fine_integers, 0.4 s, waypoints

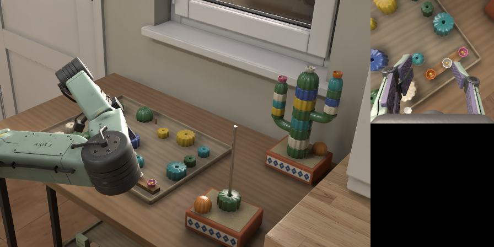R 608 -100 105, 41 -31 -86, -59 -81 1, 69. Base. Camera -208 -955 860, 67 54 -50, 64 -77 3
60825,-9979,10452,27353,-8898,7422,6888,0,0,0

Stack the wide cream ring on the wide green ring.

60700,-1737,8485,27770,-8257,7508,6889,1,1,0
